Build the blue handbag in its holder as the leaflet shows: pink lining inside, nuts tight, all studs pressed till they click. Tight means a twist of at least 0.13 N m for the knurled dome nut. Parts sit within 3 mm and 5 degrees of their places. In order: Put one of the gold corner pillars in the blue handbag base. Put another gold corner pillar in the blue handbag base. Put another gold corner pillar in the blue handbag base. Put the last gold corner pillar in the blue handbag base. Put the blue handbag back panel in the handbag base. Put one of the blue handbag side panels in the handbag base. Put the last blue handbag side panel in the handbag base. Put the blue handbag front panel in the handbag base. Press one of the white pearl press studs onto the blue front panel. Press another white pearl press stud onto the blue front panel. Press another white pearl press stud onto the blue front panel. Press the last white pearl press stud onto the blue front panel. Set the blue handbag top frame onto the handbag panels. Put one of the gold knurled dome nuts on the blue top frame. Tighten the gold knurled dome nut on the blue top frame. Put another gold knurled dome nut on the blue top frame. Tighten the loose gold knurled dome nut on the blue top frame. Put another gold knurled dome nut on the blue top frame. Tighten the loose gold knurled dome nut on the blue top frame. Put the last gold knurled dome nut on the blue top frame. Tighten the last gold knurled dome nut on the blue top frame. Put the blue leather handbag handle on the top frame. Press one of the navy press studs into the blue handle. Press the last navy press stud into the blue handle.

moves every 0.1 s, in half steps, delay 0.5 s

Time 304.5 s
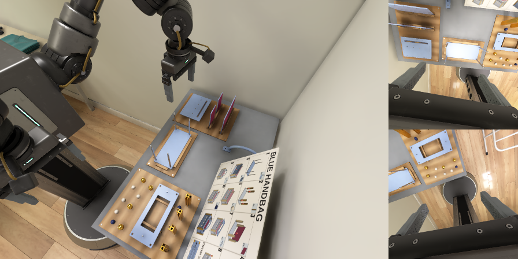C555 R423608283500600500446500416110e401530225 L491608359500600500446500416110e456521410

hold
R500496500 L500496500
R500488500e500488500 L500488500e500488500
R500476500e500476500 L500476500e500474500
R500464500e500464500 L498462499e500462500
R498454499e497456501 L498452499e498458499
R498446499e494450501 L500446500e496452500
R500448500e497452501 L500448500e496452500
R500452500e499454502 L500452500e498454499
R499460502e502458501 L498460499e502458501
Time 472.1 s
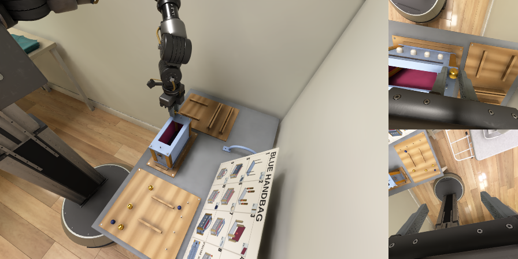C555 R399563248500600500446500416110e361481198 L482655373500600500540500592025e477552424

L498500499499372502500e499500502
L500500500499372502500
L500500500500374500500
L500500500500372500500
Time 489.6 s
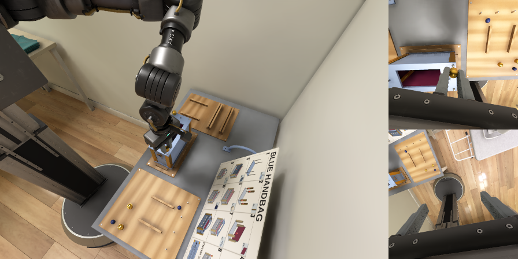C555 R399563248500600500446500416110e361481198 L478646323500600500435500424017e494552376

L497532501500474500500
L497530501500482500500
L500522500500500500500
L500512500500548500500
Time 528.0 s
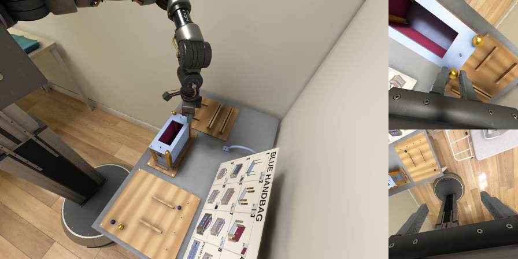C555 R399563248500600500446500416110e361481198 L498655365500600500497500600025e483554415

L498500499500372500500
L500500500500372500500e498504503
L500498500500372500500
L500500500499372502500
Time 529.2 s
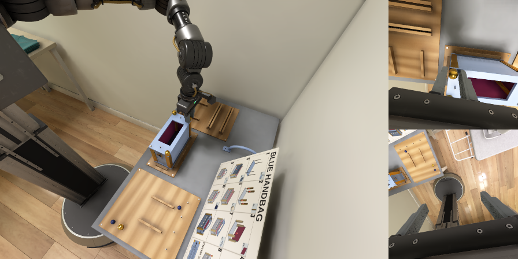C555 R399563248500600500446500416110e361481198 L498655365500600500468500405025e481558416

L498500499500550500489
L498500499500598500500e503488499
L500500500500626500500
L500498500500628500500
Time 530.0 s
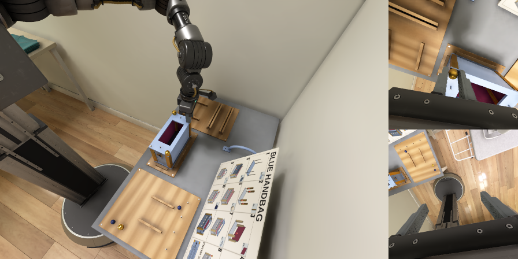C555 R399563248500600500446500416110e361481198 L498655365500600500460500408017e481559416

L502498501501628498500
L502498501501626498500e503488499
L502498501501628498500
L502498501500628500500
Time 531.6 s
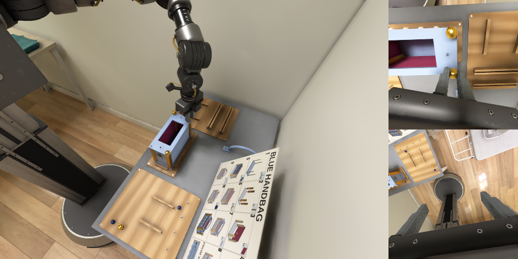C555 R399563248500600500446500416110e361481198 L498655365500600500581500559017e483552414

L502498501500626500500
L502498501500612500514
L502498501501528498508e501496498
L502498501501438498500
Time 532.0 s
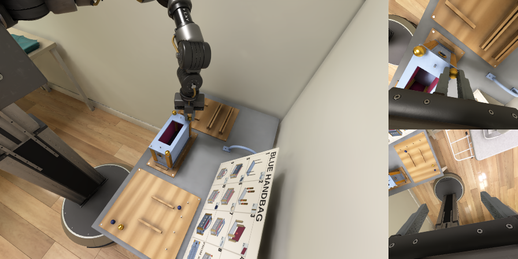C555 R399563248500600500446500416110e361481198 L498655365500600500596500473017e484550413

L500498500500384500500
L499500502499374502500e498506503
L500500500500372500500
L500500500500370500500
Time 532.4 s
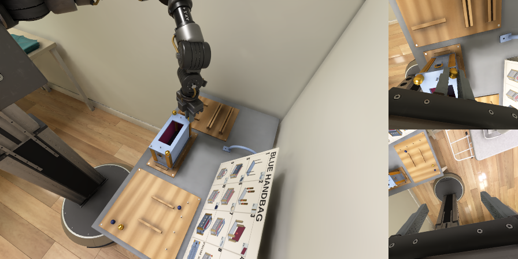C555 R399563248500600500446500416110e361481198 L498655365499600500558500419017e484549412

L498500499500372500500
L500500500500374500500
L500500500500372500500e498506503
L500500500500372500500
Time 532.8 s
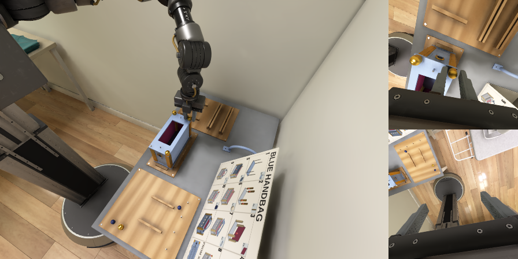C555 R399563248500600500446500416110e361481198 L498655365500600500598500481025e484550413

L498500499500372500500
L500500500500374500500
L499500502500372500500e498504503
L499500502500372500500
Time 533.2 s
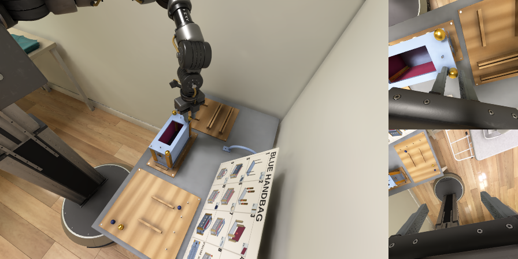C555 R399563248500600500446500416110e361481198 L498655365500600500576500565025e483552414

L498498499500374500500
L500500500499374502500
L500500500499374502500e499502502
L500500500500372500500
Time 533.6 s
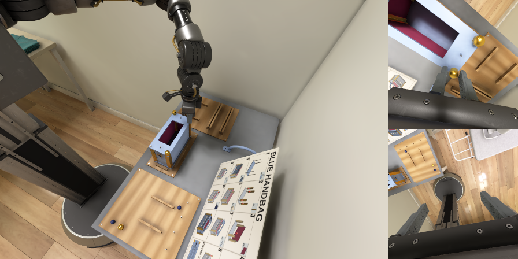C555 R399563248500600500446500416110e361481198 L498655365500600500497500600025e483554415

L499498497500372500500
L498500499500374500500
L500500500500374500500
L500500500499372502500
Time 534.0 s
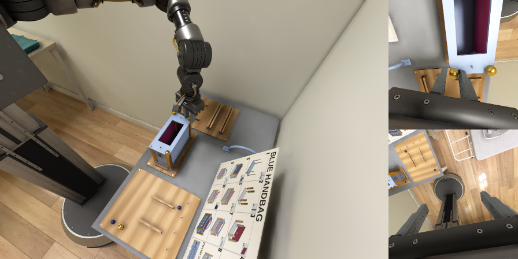C555 R399563248500600500446500416110e361481198 L498655365500600500414500551025e482556416

L500500500499372502500e499502502
L500500500500372500500
L500500500500374500500
L498500499499380502500
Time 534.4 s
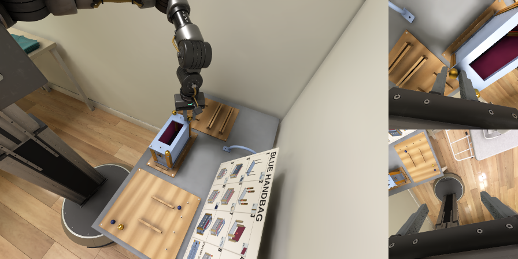C555 R399563248500600500446500416110e361481198 L498655365500600500406500466025e482557416

L500500500499420502500
L500498500500466500500
hold
hold
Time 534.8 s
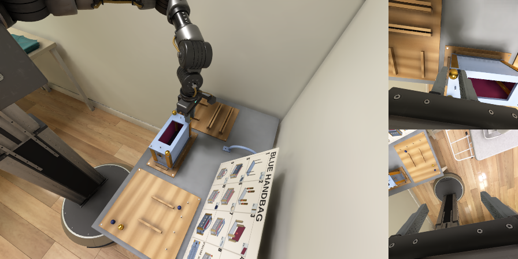C555 R399563248500600500446500416110e361481198 L498655365500600500457500410025e481558416

hold
L500500500500550500488
L500500500500600500500e503488499
L500500500500626500500
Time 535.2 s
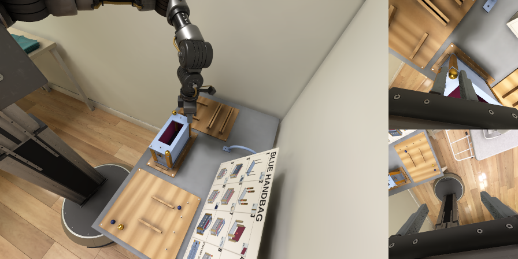C555 R399563248500600500446500416110e361481198 L498655365500600500503500400025e481559417

L500500500501628498500
L500500500501628498500
L500500500500626500500
L500500500500628500500e504486498
L502500501501628498500
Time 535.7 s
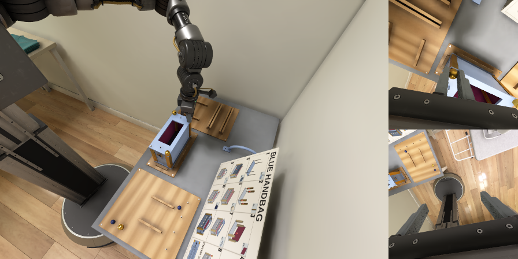C555 R399563248500600500446500416110e361481198 L498655365500600500471500404017e481559417

L502500501501628498500
L502500501501626498500
L502500501501628498500
L502500501501628498500e503492495
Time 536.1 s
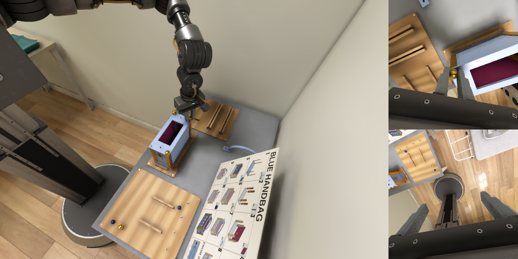C555 R399563248500600500446500416110e361481198 L498655365500600500404499473017e482557416

L502500501500628500500
L502500501500626500500
L502500501498628499500e502490497
L502500501498628499500
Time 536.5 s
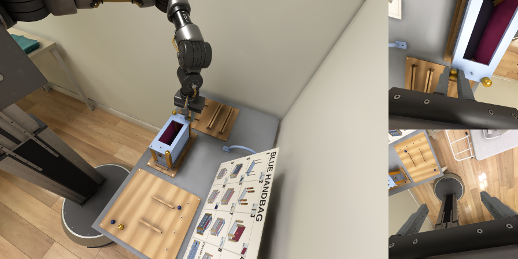C555 R399563248500600500446500416110e361481198 L498655365500600500418500558017e482556415

L500500500499628497500
L500500500501628498500
L500500500500628500500e505490492
L501500498500628500500
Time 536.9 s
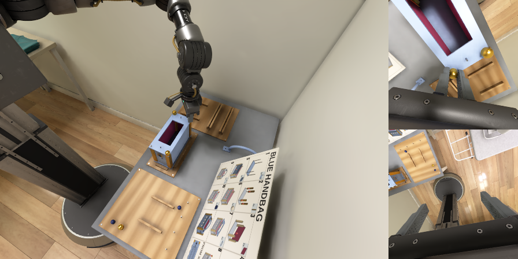C555 R399563248500600500446500416110e361481198 L498655365499600500483500599017e483554415

L501500498500628500500
L501500498501628498500
L501500498500626500500
L500500500500626500500e503490495
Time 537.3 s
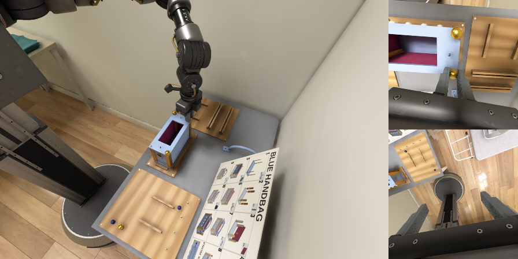C555 R399563248500600500446500416110e362481198 L498655365500600500574500567017e483552414

L500500500500628500500
L500500500500612500514
L500500500500528500508e502494497
L500500500500436500500
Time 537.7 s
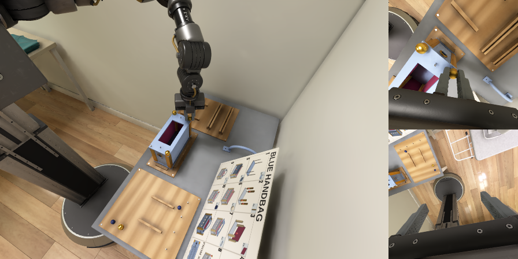C555 R399563248500600500446500416110e361481198 L498655365500600500600500495017e484551413

L500500500500384500500
L500500500500372500500
L500500500500374500500
L500498500500372500500e498506503
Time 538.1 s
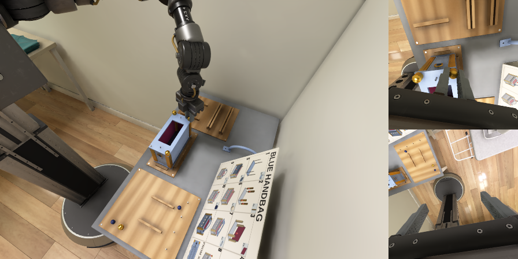C555 R399563248500600500446500416110e361481198 L498655365500600500562500421017e484549412

L500500500500372500500
L500500500498372499500
L500500500500372500500
L499500502499374502500e498504503
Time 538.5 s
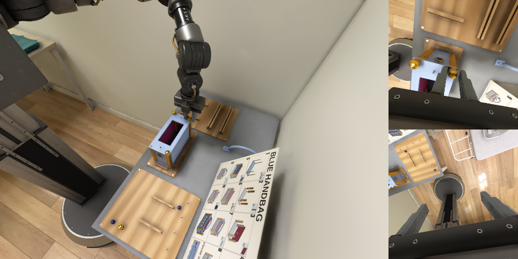C555 R399563248500600500446500416110e361481198 L498655365500600500598500482025e484551413

L500500500499372502500
L500500500500372500500
L498500499500374500500
L498500499500372500500
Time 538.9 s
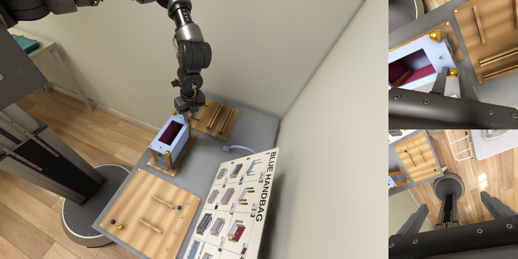C555 R399563248500600500446500416110e361481198 L498655365500600500576500565025e483553414

L499500502500372500500e498504503
L500498500500372500500
L501498498499372502500
L498500499499374502500
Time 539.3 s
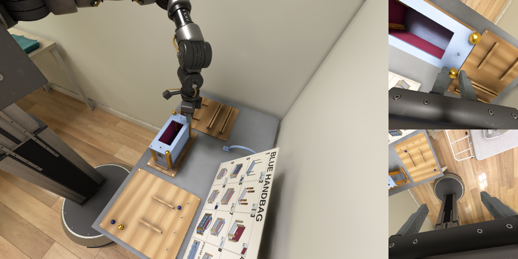C555 R399563248500600500446500416110e361481198 L498655365500600500508500600025e483554415

L500500500500374500500e499502502
L500500500500372500500
L501500498499372502500
L499500502499372502500
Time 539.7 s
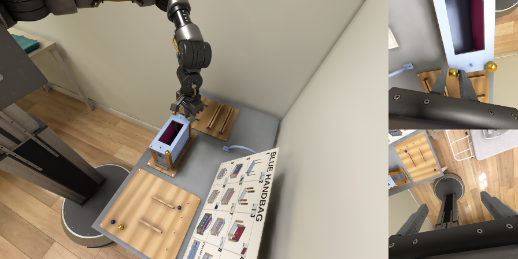C555 R399563248500600500446500416110e361481198 L498655365500600500420501560025e482556416

L499500502499374502500
L500500500500374500500e500502500
L498500499500372500500
L499498497499380502500
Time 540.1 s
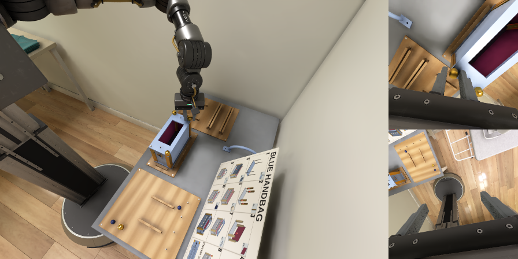C555 R399563248500600500446500416110e361481198 L498655365501600500401501487025e482556416

L498500499499422502500
hold
hold
L500500500500500500500
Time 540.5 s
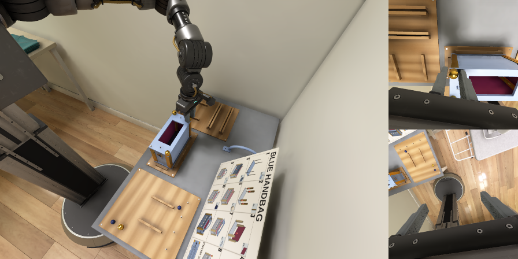C555 R399563248500600500446500416110e361481198 L498655365500600500448500415025e481558417

hold
hold
L499500502500550500489
L499500502500600500500
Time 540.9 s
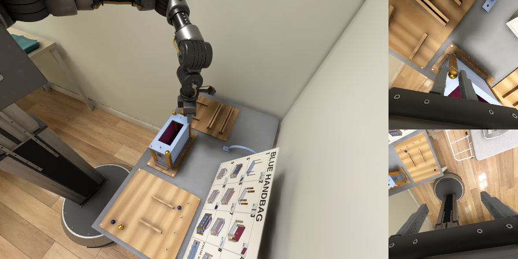C555 R399563248500600500446500416110e361481198 L498655365500600500502500400025e481559417

L500500500501626498500e504488498
L500498500501626498500
L500498500501626498500
L500498500500628500500
L500498500501628498496
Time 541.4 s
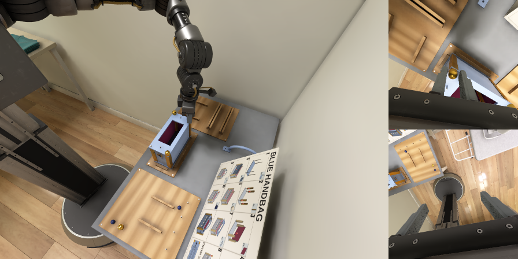C555 R399563248500600500446500416110e361481198 L498655365500600500481500402025e481559417

L500498500501628498500e504490493
L500498500501628498500
L500498500501626498500
L502498501501626498500
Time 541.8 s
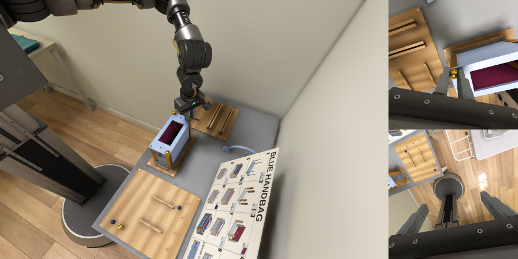C555 R399563248500600500446500416110e361481198 L498655365500600499412500453017e481557416

L502498501500626500500e504486498
L502498501500626500500
L502498501501628498500
L503498499499628497500
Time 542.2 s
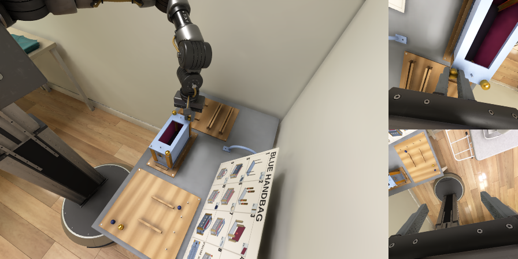C555 R399563248500600500446500416110e361481198 L498655365500600500408500539017e482556416

L501498498498628499500
L500498500500626500500e504488493
L500498500501628498500
L501498498501628498500
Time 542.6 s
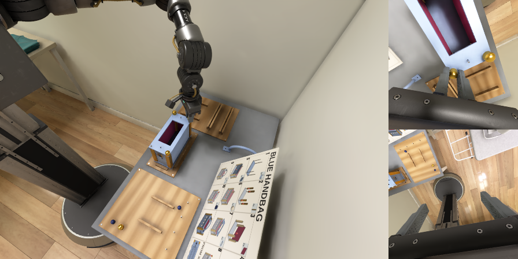C555 R399563248500600500446500416110e361481198 L498655365499600500472500596017e483554415

L501498498500628500500
L501500498500628500500e504490493
L501500498498628499500
L500500500498628499500
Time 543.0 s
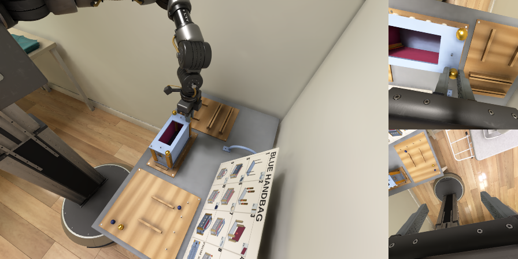C555 R399563248500600500446500416110e361481198 L498655365500600500557500582017e483553414

L500500500500628500500
L500500500500628500500e504486493
L501500498500612500515
L501498498500530500508
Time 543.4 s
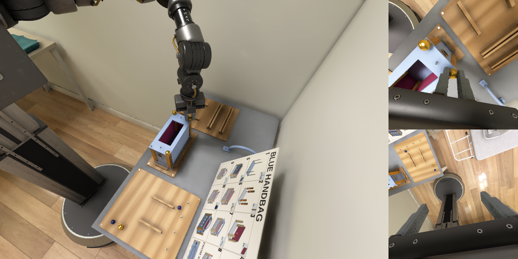C555 R399563248500600500446500416110e361481198 L498655365500600500600500496017e484551413

L501498498500436500500
L499500502500384500500
L499500502500372500500
L497500501500374500500e499504502
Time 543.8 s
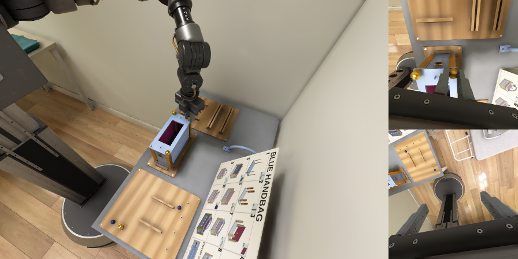C555 R399563248500600500446500416110e361481198 L498655365500600500568500427017e484550413

L500500500500372500500
L500500500500372500500
L500500500499372502500
L500500500499374502500
